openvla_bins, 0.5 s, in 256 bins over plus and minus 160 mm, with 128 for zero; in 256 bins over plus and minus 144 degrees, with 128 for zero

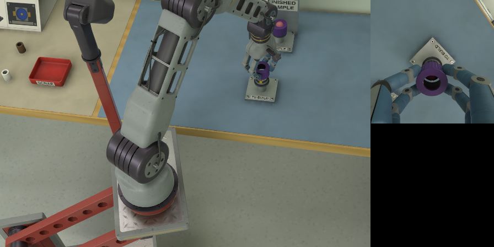R 248 -178 1931, 12 58 81, -82 51 -25, 33, tips 18 -25 146, 18 24 146, -18 24 146, -18 -25 146. Base. Camera 2412, -11 -59 -80

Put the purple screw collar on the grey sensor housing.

128 135 136 130 128 127 37 128 128 129 128 128 128 128 128 128 128 128 128 128 128 128
